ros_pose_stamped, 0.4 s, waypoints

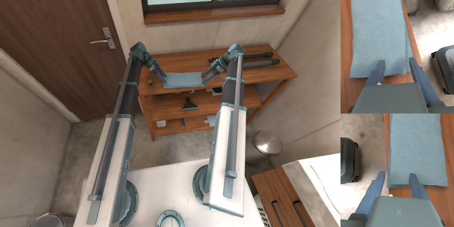R 663 -326 912, 9 56 -83, 99 -16 0, 44. L 704 -77 914, -12 -56 -82, -99 16 4, 44. Camera 31 -11 1557, 53 -8 -85, -15 -99 0
right_pose: {position: {x: 0.6631, y: -0.3263, z: 0.9120}, orientation: {x: -0.728, y: -0.619, z: -0.223, w: 0.192}}
right_gripper: {position: 0.0441}
left_pose: {position: {x: 0.7045, y: -0.0769, z: 0.9136}, orientation: {x: 0.624, y: -0.722, z: 0.180, w: 0.239}}
left_gripper: {position: 0.0441}

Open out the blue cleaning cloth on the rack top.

right_pose: {position: {x: 0.6658, y: -0.3246, z: 0.9109}, orientation: {x: -0.734, y: -0.614, z: -0.216, w: 0.195}}
left_pose: {position: {x: 0.7045, y: -0.0763, z: 0.9127}, orientation: {x: 0.617, y: -0.729, z: 0.181, w: 0.235}}
